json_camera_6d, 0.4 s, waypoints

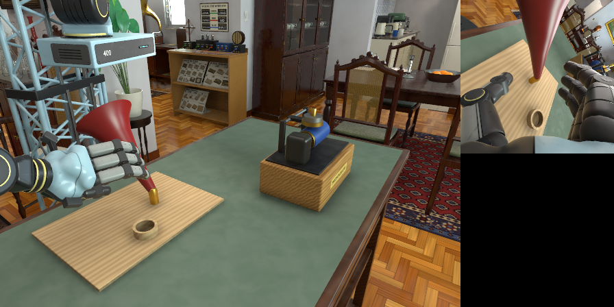R -253 54 708, 46 8 88, 76 -54 -35, 98, tips 0 -61 176, 30 59 178, 0 59 178, -30 59 178. Base. Camera 446, -1 -91 -41
{"arm": {"position": [-0.253, 0.054, 0.708], "rotation": [-0.452, -0.835, 0.313, 0.765, -0.543, -0.346], "gripper": 0.098, "thumb": [0.000, -0.061, 0.176], "index": [0.030, 0.059, 0.178], "middle": [0.000, 0.059, 0.178], "ring": [-0.030, 0.059, 0.178]}, "base": [0.000, 0.000, 0.000]}

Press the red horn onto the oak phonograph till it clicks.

{"arm": {"position": [-0.232, 0.056, 0.749], "rotation": [-0.460, -0.830, 0.315, 0.762, -0.552, -0.338], "gripper": 0.070, "thumb": [0.000, -0.049, 0.176], "index": [0.030, 0.041, 0.178], "middle": [0.000, 0.043, 0.178], "ring": [-0.030, 0.041, 0.178]}, "base": [0.000, 0.000, 0.000]}
